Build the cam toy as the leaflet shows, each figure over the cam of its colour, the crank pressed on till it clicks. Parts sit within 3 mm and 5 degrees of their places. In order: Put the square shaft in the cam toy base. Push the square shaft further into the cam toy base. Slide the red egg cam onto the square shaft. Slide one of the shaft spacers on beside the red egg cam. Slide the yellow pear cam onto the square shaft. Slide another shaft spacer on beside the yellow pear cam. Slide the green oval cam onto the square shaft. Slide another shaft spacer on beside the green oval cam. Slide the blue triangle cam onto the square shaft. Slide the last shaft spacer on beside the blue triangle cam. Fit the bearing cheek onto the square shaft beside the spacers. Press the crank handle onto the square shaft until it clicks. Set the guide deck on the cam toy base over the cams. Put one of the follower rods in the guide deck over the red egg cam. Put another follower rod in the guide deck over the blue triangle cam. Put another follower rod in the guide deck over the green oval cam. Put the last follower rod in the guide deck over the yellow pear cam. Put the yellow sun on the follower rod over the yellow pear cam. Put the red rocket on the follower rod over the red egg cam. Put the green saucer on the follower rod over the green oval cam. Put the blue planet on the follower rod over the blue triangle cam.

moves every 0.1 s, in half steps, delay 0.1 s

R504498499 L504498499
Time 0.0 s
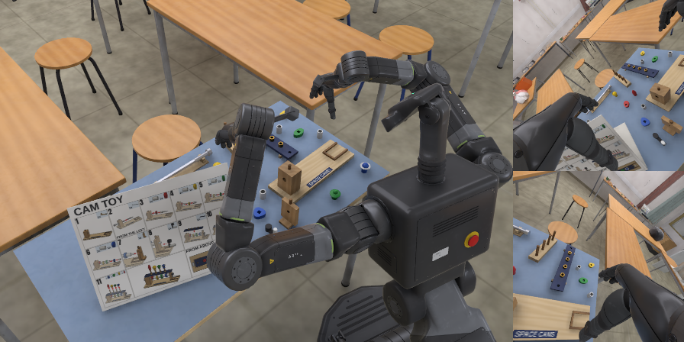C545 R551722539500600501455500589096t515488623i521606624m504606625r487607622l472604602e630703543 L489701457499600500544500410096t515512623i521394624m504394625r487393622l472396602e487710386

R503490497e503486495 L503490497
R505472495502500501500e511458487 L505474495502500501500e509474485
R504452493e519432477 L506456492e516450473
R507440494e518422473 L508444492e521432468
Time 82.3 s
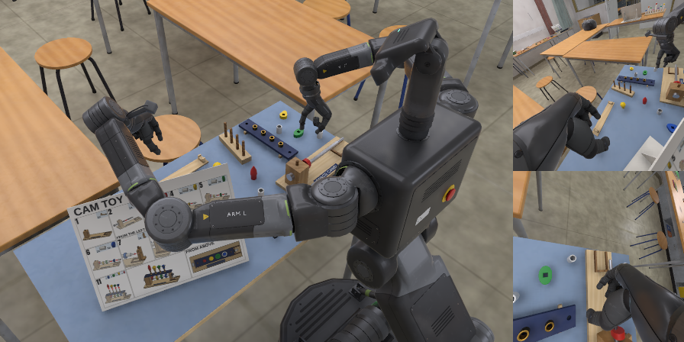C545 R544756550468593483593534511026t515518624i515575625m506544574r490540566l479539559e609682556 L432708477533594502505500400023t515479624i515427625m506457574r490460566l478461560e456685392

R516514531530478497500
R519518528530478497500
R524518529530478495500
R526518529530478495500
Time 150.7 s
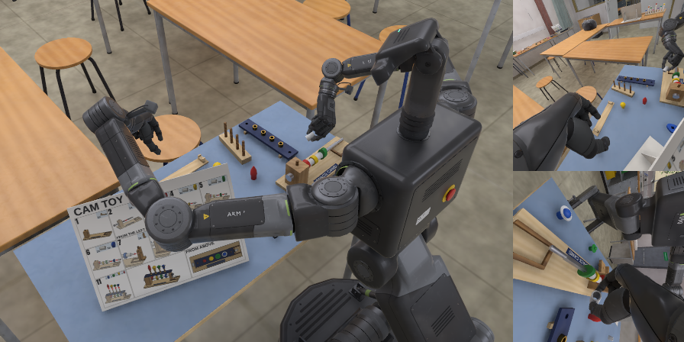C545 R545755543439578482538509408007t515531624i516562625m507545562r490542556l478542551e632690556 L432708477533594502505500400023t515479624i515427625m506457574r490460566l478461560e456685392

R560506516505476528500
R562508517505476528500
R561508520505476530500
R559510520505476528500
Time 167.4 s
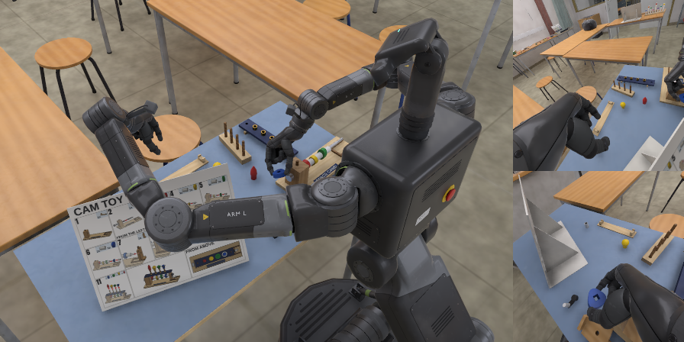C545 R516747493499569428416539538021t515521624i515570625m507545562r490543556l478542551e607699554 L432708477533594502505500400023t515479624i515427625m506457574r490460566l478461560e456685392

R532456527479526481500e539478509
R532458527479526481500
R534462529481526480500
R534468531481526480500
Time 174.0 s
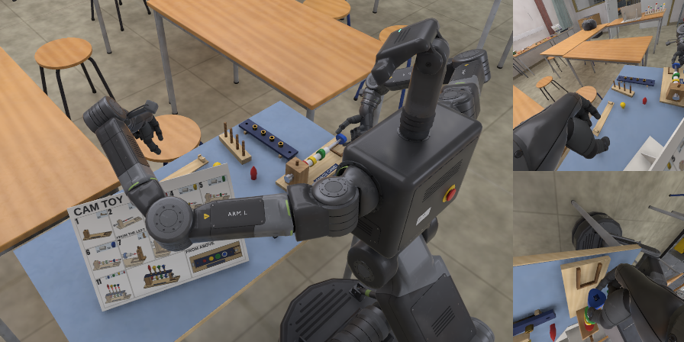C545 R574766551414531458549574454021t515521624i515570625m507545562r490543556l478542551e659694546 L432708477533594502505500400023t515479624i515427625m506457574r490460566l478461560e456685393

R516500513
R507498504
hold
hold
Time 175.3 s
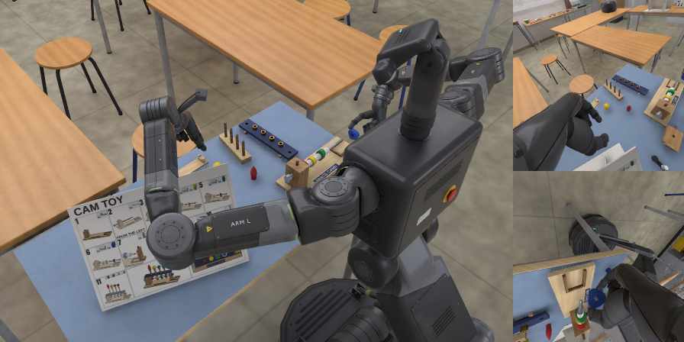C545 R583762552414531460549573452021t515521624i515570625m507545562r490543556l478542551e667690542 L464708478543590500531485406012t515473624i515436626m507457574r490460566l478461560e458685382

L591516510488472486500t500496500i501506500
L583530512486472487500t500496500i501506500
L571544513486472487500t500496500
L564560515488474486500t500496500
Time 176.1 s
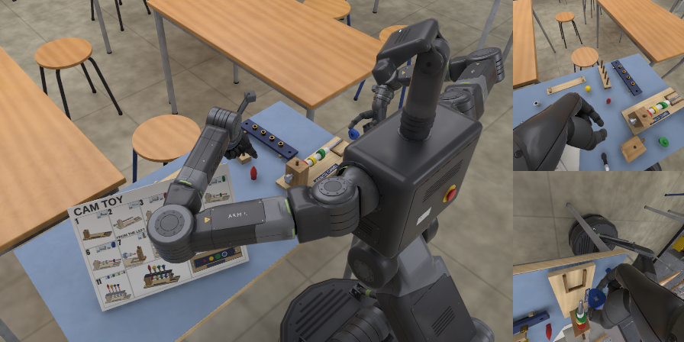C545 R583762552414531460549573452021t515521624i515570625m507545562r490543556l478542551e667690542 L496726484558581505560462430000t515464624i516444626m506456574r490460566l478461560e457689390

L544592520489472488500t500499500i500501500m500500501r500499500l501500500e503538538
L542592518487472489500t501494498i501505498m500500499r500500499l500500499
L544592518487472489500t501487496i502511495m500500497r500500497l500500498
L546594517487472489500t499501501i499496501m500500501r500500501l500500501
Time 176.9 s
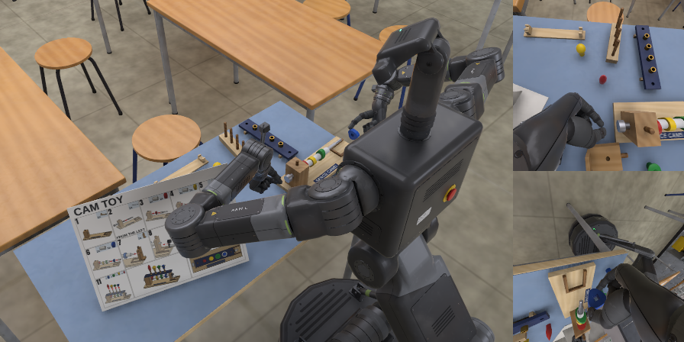C545 R583762552414531460549573452021t515521624i515570625m507545562r490543556l478542551e667690542 L515764494568572516572440465000t515462624i516445626m506457574r490460566l479461560e462710407

hold
hold
hold
hold
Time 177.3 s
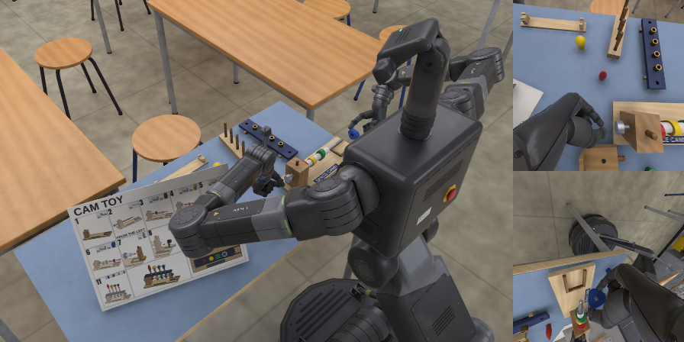C545 R583762552414531460549573452021t515521624i515570625m507545562r490543556l478542551e667690542 L516766494568571517572439468000t515462624i516444626m506456574r490460566l479461560e463712409

L496498499
hold
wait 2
L505498503
L511498510
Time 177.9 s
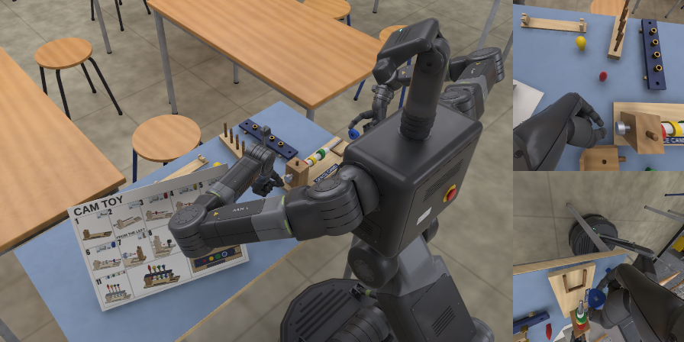C545 R583762552414531460549573452021t515521624i515570625m507545562r490543556l478542551e667690542 L516766494568571517572439468000t515462624i516444626m506456574r490460566l479461560e462712408

L516498513
L514500513
L514500513
L514498513e503500520
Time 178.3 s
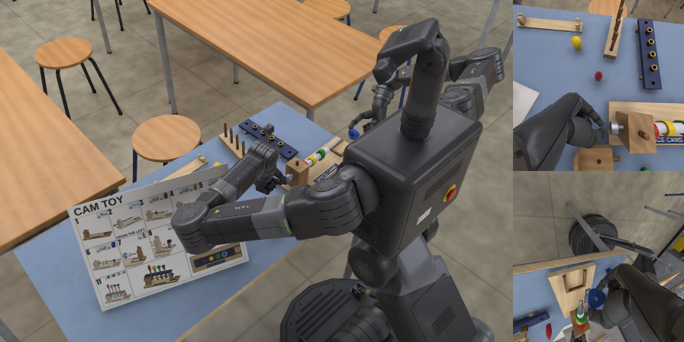C545 R583762552414531460549573452021t515521624i515570625m507545562r490543556l478542551e667690542 L519766497568571517572439468000t515462624i516444626m506456574r490460566l479461560e463713412

L514496513e503498522
L514496513502498500500
L508498508
hold
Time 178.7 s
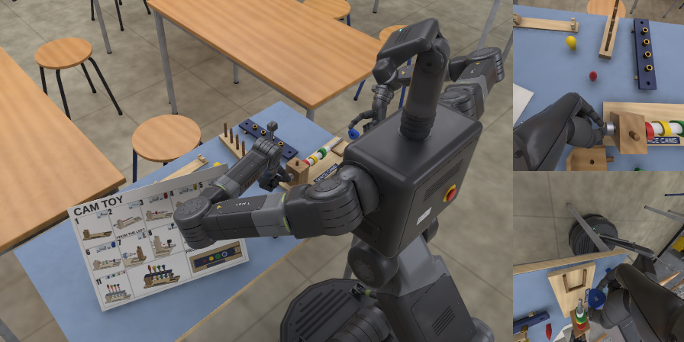C545 R583762552414531460549573452021t515521624i515570625m507545562r490543556l478542551e667690542 L521766500568571517572439468000t513461624i516444626m506456574r490460566l479461560e464713416

Lt503502501
hold
Lt504502501
R493504504
R480514511502498501500
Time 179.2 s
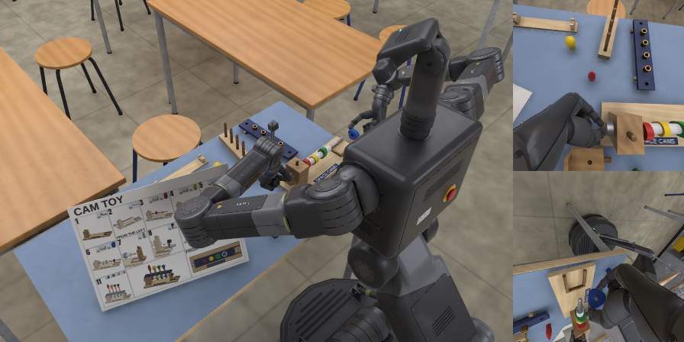C545 R583762552414531460549573452021t515521624i515570625m507545562r490543556l478542551e667690542 L522766500568571518572439468000t513461624i516444626m506456574r490460566l479461560e465714416

R471520516503498503500 Lt505502501
R471520516503498505500
R475514508503498503500 L502498500
R481506497 Lt505502500
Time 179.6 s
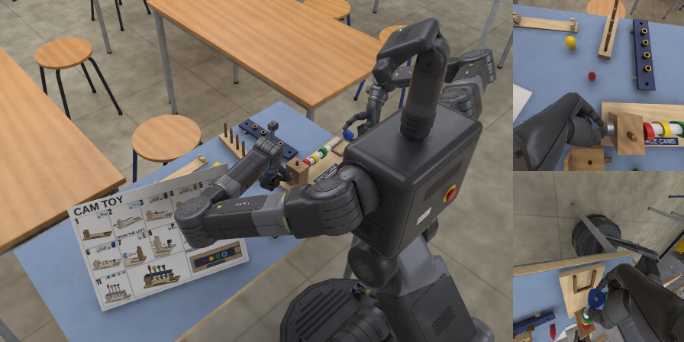C545 R579766555414530459548575454021t515521624i515570625m507545562r490543556l478542551e662693545 L522766500568571518572439468000t514462625i516444626m506456574r490460566l479461560e465714416

R484500487 Lt506502500
R485496483
R488496484
Lt505503501
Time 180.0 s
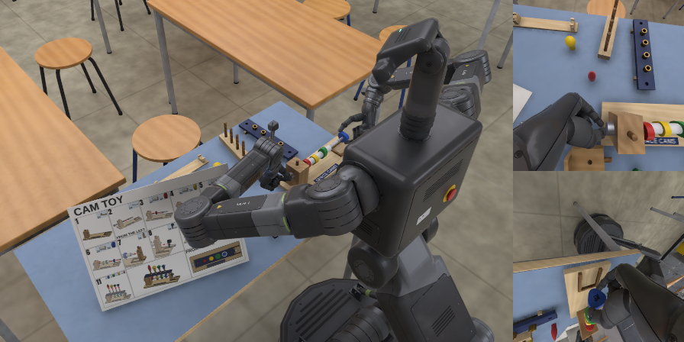C545 R575767553414530459548575455021t515521624i515570625m507545562r490543556l478542551e660694546 L522766500568571518572439468000t515461624i516444626m506456574r490460566l479461560e465714416

hold
Lt504503501
hold
R498498499
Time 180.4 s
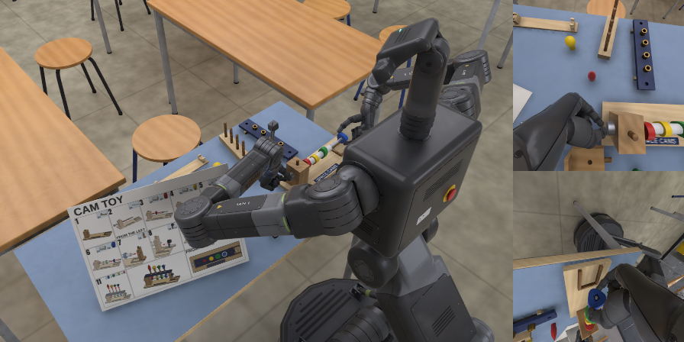C545 R574766553414530459548575455021t515521624i515570625m507545562r490543556l478542551e660694546 L522766500568571518572439468000t516462624i516444626m506456574r490460566l479461560e465714416

R492498492 L500498502
R485498483502500500500 L500500502
R483498480502502500500
R483498482502502500500 Lt503502501
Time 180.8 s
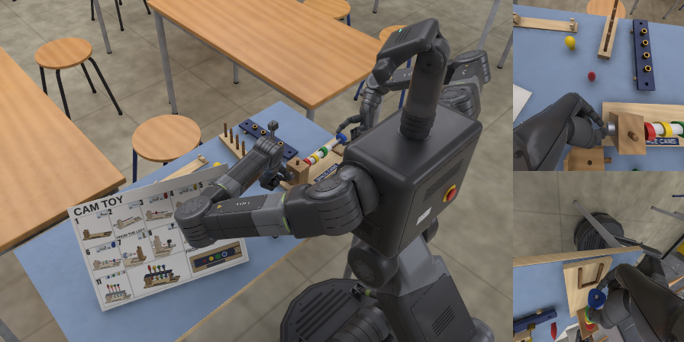C545 R573767551414530459548576455021t515521624i515570625m507545562r490543556l478542551e660694546 L522766501568571518572439468000t516462624i516444626m506456574r490460566l479461560e465714417

R488498486
R491498488
R491498490
R491498488
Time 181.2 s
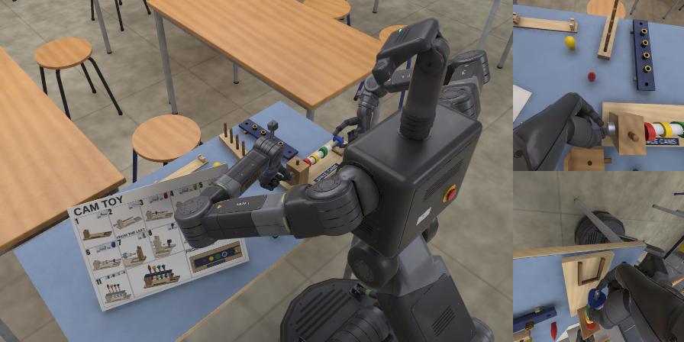C545 R570767548414530460547576455021t515521624i515570625m507545562r490543556l478542551e659694546 L522766501568571518572439468000t516463625i516444626m506456574r490460566l479461560e465714417

hold
hold
Lt502501501
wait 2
R495496495489500490500e480496511
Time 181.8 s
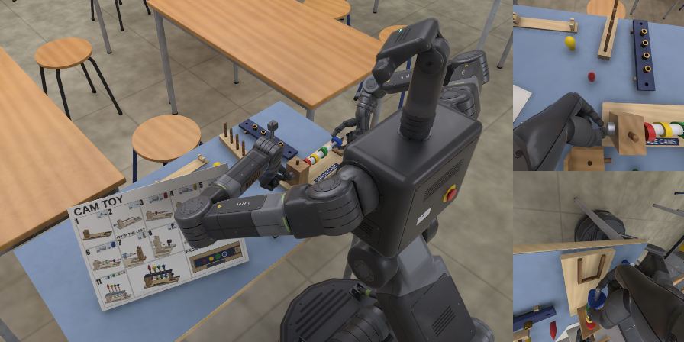C545 R569767547414530460547576455021t515521624i515570625m507545562r490543556l478542551e659695546 L522766501568571518572439468000t515462625i516444626m506456574r490460566l479461560e465714417

R489494490479500481500
R484494487476502477500 Lt502502500
R483498484481502482500
R485498483495500497500
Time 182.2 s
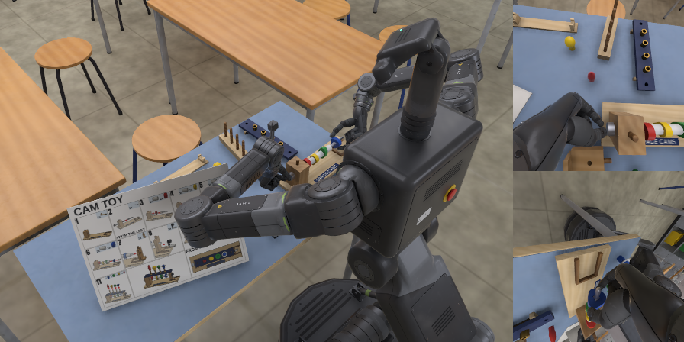C545 R567766546417535457554565447021t515521624i515570625m507545562r490543556l478542551e654695549 L522766501568571518572439468000t515462625i516444626m506456574r490460566l479461560e465714417

R485498481508500508500 Lt503501500
R482498478511500510500
R483498480
R489498488502500501500
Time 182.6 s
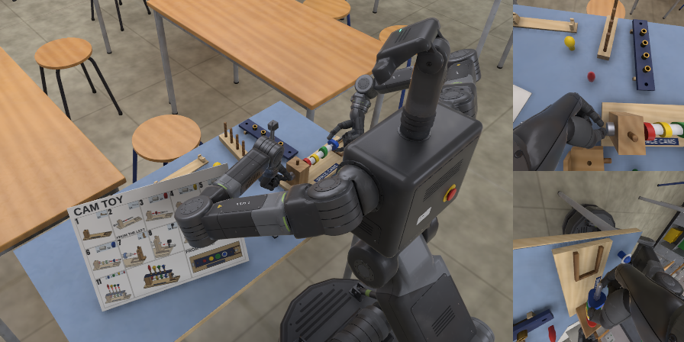C545 R565766543416534458553566447021t514521624i515570625m507545562r490543556l478542551e653695549 L522766501568571518572439468000t515462624i516444626m506456574r490460566l479461560e465714417

hold
hold
Rt501509498i501491498 L477466489505512505500
Rt500503500i500497500 L450434480511522510500
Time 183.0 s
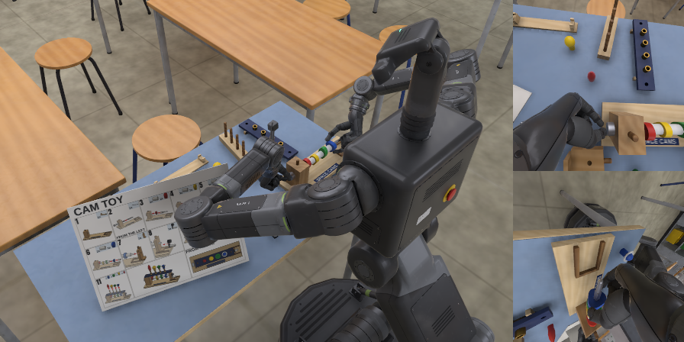C545 R563766542416534458553567448021t514521624i515570625m507545562r490543556l478542551e653695549 L522766501568571518572439468000t515462624i516444626m506456574r490460566l479461560e465714417

Rt500499500i500501500 L433418471514528513500t499500500
R503494497t500499500i500501500 L432420468511528512500t498499500
R518476491t500498500i500502500 L432420468511528512500
R534454487502498501500t500498500i500502500 L433420470513528511500e485446440
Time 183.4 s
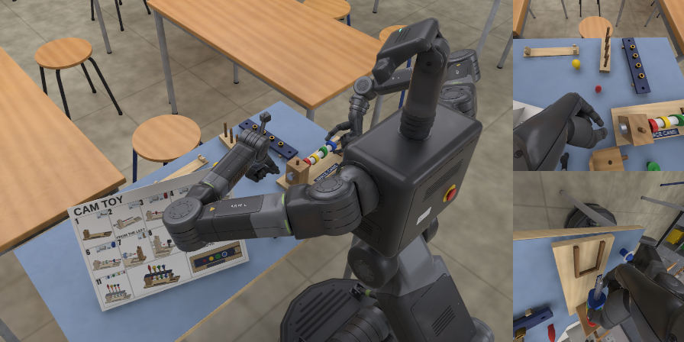C545 R563766542416534458553567448023t514520624i514572626m507545562r490543556l478542551e653695549 L510752496565575512570448451000t516463625i516444626m506456574r490460566l479461560e459704407

R535434485507494502500t500495500i500507500m500499502r500499501l500499501 L435420471513528511500e489448441
R524424490514490505500t501495500i501507500m500499506r500499502 L434418469513528511500e494452444
R500440500520484507500m500498507r500498506l500499504 L434416469513528511500
R482462509525478508500m500499507r500499504l501497505 L435416471513528511500
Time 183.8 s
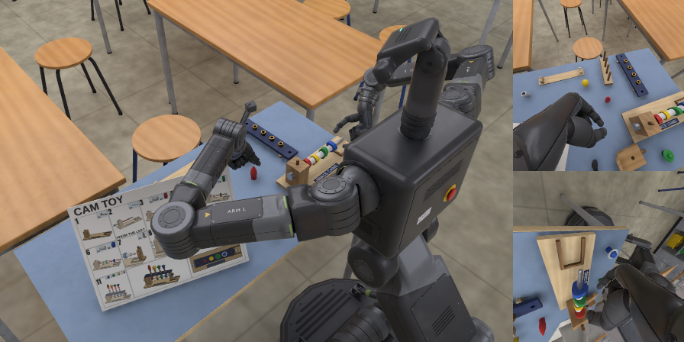C545 R570754539417534457553571453030t514516624i515578626m507544565r490542557l478541551e662689545 L495736489560580506562459433000t516462625i516444626m506456574r490460566l479461560e457693394

R472478513527476508500m499500506r500499506l501499506 L434420473514528513500
R470486514527476510500r500499505 L433424471512528514500
R468490514527478510500l500501503 L433426470511528512500
R468490514529478509500l500500502 L431424470513528511500
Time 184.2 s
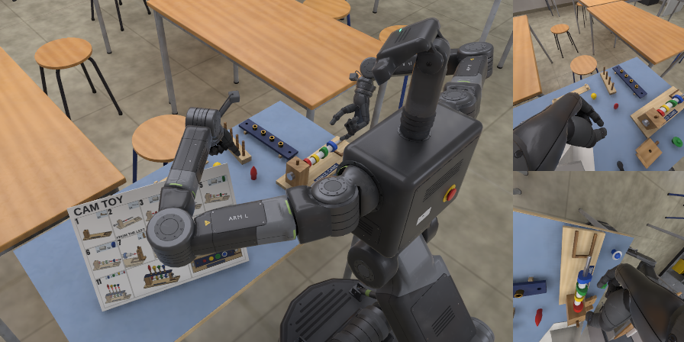C545 R565749541422538450554580476032t515514624i515579626m506543573r490541564l478539558e660688547 L481720483553585503550471419000t516462625i516444626m506456574r490460566l479461560e457687385

R468492514529478509500m500500501r500500501 L427432473513528511500
R467494515529476509500 L426446477514528513500
R467496517529476509500 L421462483514528513500
R467496517529478509500 L417476488514528513500
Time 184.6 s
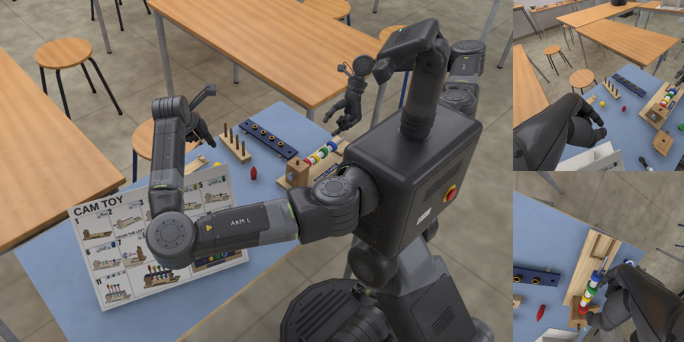C545 R559748544428544446550586503032t515514624i515579626m506543574r490540566l478539560e654688549 L466706478546589501535483408000t516462625i516444626m506456574r490460566l479461560e458684381

R468496518529478509500 L409494492511528512500
R468496518530476511500 L403506493511528512500e493500531
R467496517530476511500 L400516494514528513500
R469498516529478509500 L404518495514526513500
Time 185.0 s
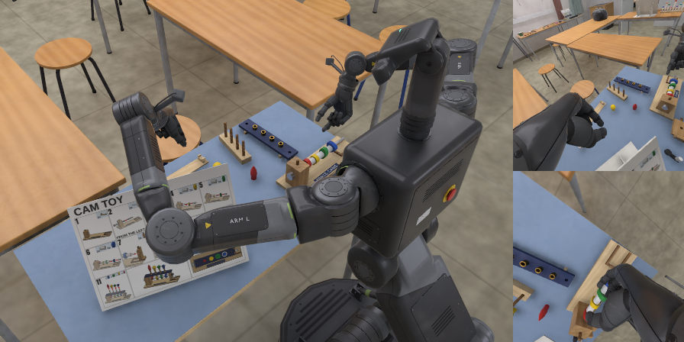C545 R552748548434550444541586529032t515514624i515579626m506543574r490540566l478539560e649688552 L446704476539592500517493402000t516462625i516444626m506456574r490460566l479461560e457684385

R471498516529478509500 L439514495508516508500
R471498516529478509500
R470496514529478509500 L501498498
R472494513529478509500e479490507
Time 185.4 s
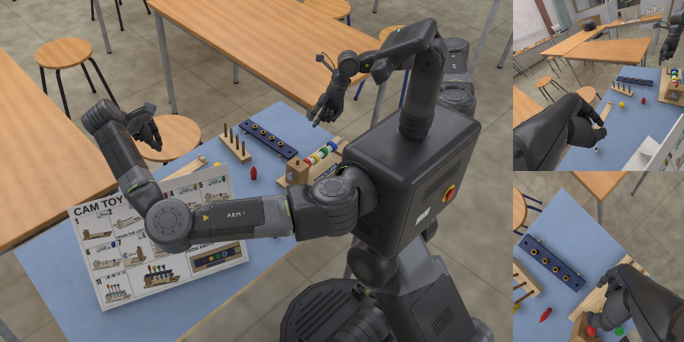C545 R546748552440558445529580552032t515514624i515579626m506543574r490540566l478539560e644688553 L432708475534594502505500400000t515462625i516444626m506456574r490460566l479461560e456685391

R471494516530478511500e481496505
R469496518527478510500e483500504
R469498516527478510500e481502505
R468498514529476509500
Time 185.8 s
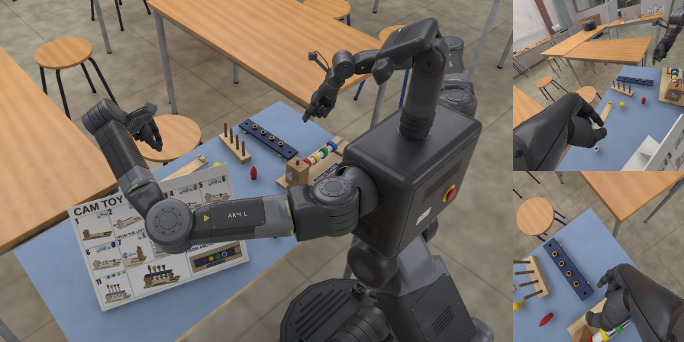C545 R540748555445565448513569571032t515514624i515579626m506543574r490540566l478539560e640688554 L432707475534594502505500400000t515462625i516444626m506456574r490460566l479461560e456685391

R468494514530476511500
R468494514527478510500
R482498509518488506500
R495498503 L502498500
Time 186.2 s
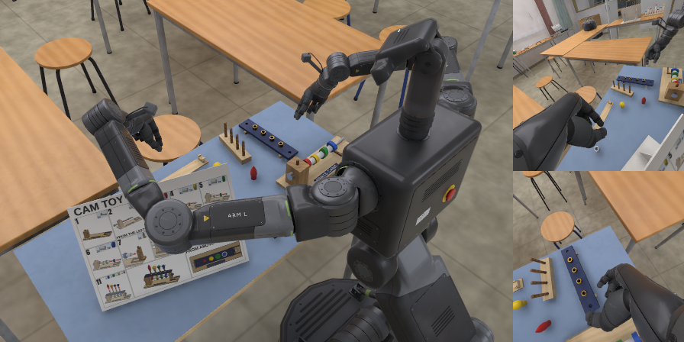C545 R533748559449571452496553584032t515514624i515579626m506543574r490540566l478539560e636688555 L432707475534594502505500400000t515462625i516444626m506456574r490460566l479461560e456685391

hold
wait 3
R504498499 L504498499
hold
hold
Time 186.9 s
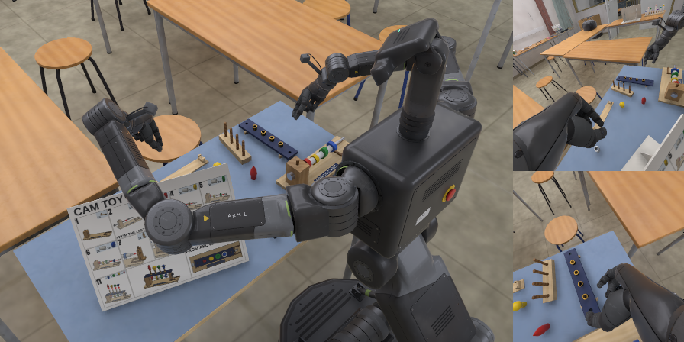C545 R532748559449572454494551586032t515514624i515579626m506543574r490540566l478539560e636688555 L432708475534594502505500400000t515462625i516444626m506456574r490460566l479461560e456685391

R502498500
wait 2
B500502503
B499507513
B498515528
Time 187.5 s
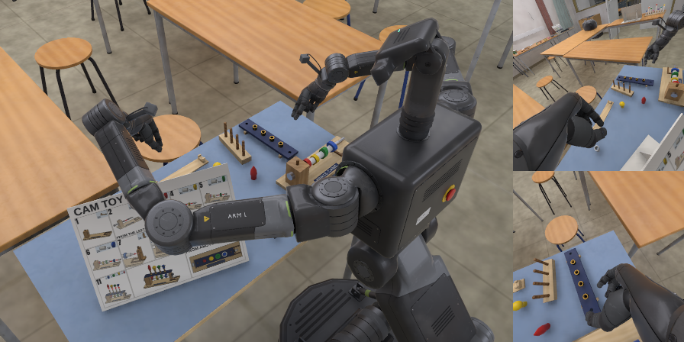C545 R531748559449572453493551586032t515514624i515579626m506543574r490540566l478539560e635688555 L432707474534594502506500400000t515462625i516444626m506456574r490460566l479461560e456685390

L499498494 B497523542
B496530553
B495535562
B495537568
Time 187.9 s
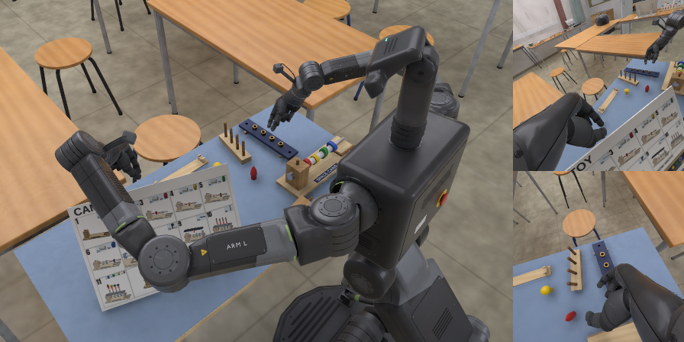C545 R507748541456572447481551584032t515514624i515579626m506543574r490540566l478539560e614688553 L421707444533594507519500402000t515462625i516444626m506456574r490460566l479461560e456685368

B494539572
B494539571
B495537567
B495534562
